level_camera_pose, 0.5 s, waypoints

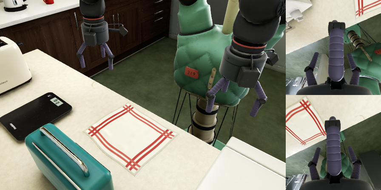R -158 387 667, -2 100 -1, -80 -1 60, 99. L 206 351 398, -2 100 -1, -80 -1 60, 102. Camera 576, -1 62 78, 100 1 0
R460597417498600499420499560099 L552588350498600499420499560102

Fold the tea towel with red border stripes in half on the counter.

R477610411490599491409495541029 L532605366490599491409494541047
